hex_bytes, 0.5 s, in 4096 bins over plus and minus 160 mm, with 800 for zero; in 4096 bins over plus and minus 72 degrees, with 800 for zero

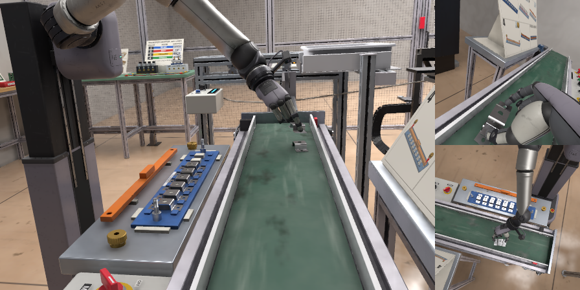R 163 183 811, 48 88 2, 5 0 -100, 31, tips 13 10 105, 12 70 105, 5 38 53, -9 36 47. Base. Camera 1138, -1 26 96, 100 5 0

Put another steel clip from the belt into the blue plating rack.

58A6BB65E902804628CFC800800800800800800800800800800800800800800800
